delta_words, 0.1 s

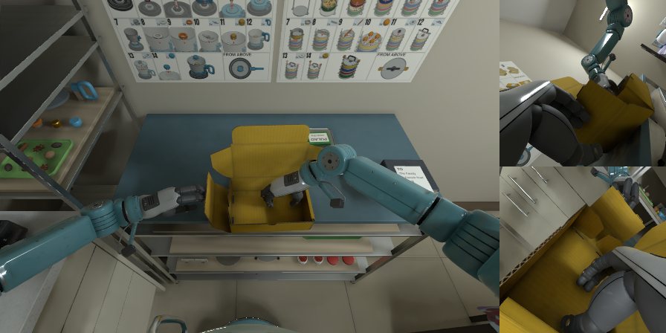R 92 603 338, 1 100 7, -100 1 3, 47, tips 15 15 124, 21 77 125, 4 78 125. L -138 554 311, 67 65 36, -65 74 -14, 35, tips 15 -22 124, 21 -71 125, 4 -72 125. Base. Head 0 52. Camera 621, 0 79 62, 100 0 0

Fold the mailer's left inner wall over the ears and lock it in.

R right 1 down 10 tipaway 0 open 1t501500500i501501501m500501500 L right 29 away 1 cw 2 tipleft 1 close 3t500499500i500500500m500500500 B500500500 E501500
